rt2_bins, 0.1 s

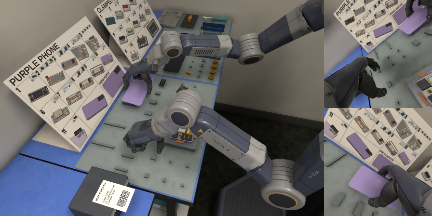R 661 -97 46, 7 5 -100, 100 1 7, 71, tips 15 3 124, 23 91 125, 6 88 125, -10 41 64, -21 40 58. L 529 161 59, -1 0 -100, -100 0 1, 62, tips 15 -9 125, 23 -85 125, 6 -86 126, -10 -40 66, -22 -39 60. Base. Camera 346 537 636, 23 -67 -71, -95 -30 -3

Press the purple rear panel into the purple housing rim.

0 121 129 129 129 126 128 70 128 128 128 128 128 128 128 128 128 128 128 128 128 128 128 128 128 128 128 128 128 90 128 128 128 128 128 128 128 128 128 128 128 128 128 128 128 128 128 128
